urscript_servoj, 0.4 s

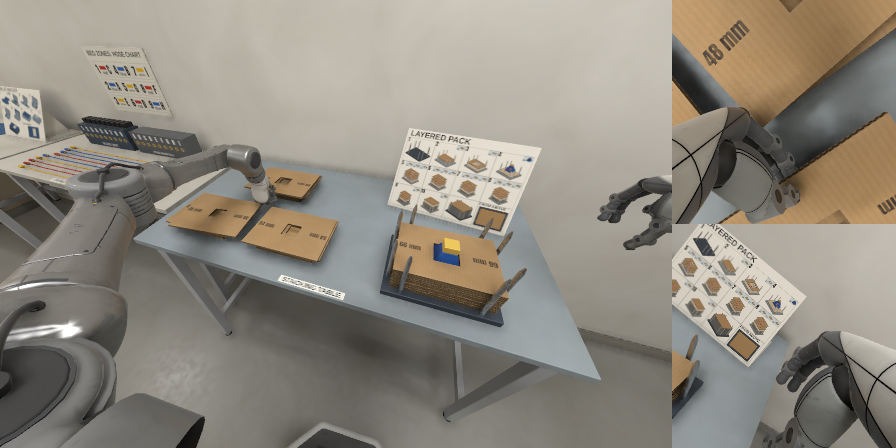R joints 56 102 -51 128 70 -58 59, 581 -434 263, 8 1 -100, 99 -8 8, 56, tips 13 15 134, 26 87 135, 7 87 135, -11 43 71. L joints 65 61 -70 53 -88 58 1, 809 456 57, 85 -5 -52, 52 -3 85, 4, tips 16 -37 134, 26 -57 135, 7 -57 135, -11 -47 60. Torso joints 702. Base. Head 14 41. Camera 138 20 558, 72 19 -66, 25 -97 0
servoj([0.9859, 1.7858, -0.8878, 2.2343, 1.2184, -1.0066, 1.0281]) # right
rq_move(117) # right
set_thumb([0.013, 0.015, 0.134]) # right
set_index([0.026, 0.087, 0.135]) # right
set_middle([0.007, 0.087, 0.135]) # right
set_ring([-0.011, 0.043, 0.071]) # right
servoj([1.1423, 1.0676, -1.2220, 0.9205, -1.5441, 1.0092, 0.0157]) # left
rq_move(245) # left
set_thumb([0.016, -0.037, 0.134]) # left
set_index([0.026, -0.057, 0.135]) # left
set_middle([0.007, -0.057, 0.135]) # left
set_ring([-0.011, -0.047, 0.060]) # left
set_torso([0.702])
set_base([0.000, 0.000, 0.0000])
set_head([0.2497, 0.7215])

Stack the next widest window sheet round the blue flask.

servoj([0.9906, 1.7845, -0.8853, 2.2320, 1.2241, -1.0125, 1.0244]) # right
set_index([0.026, 0.087, 0.136]) # right
set_middle([0.007, 0.086, 0.135]) # right
set_ring([-0.011, 0.043, 0.070]) # right
servoj([1.1205, 1.2174, -1.2236, 1.1697, -1.6200, 0.7220, 0.1691]) # left
rq_move(255) # left
set_thumb([0.016, -0.059, 0.126]) # left
set_index([0.023, -0.047, 0.131]) # left
set_middle([0.006, -0.047, 0.131]) # left
set_torso([0.699])
set_base([0.000, 0.000, -0.0002])
set_head([0.2478, 0.7217])
